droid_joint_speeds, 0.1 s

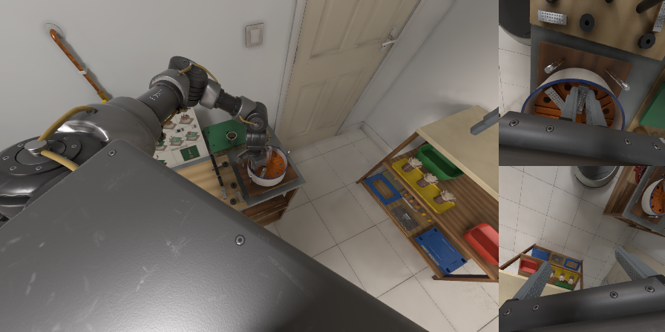R joints 131 25 -130 84 -74 38 141, 577 -290 537, 0 0 -100, 0 100 0, 110. L joints 73 30 -112 90 -59 -15 115, 479 241 103, 0 0 -100, 57 82 0, 15. Torso joints 914. Base. Head 32 59. Camera 108 36 814, 43 27 -86, 53 -85 0

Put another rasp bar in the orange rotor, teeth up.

[0.00, 0.00, 0.00, 0.00, 0.00, 0.00, 0.00, 0.00, -0.03, -0.04, 0.00, -0.09, 0.03, 0.01, -0.04, 0.92, 0.000, 0.000, 0.000, 0.00, 0.00, 0.00]
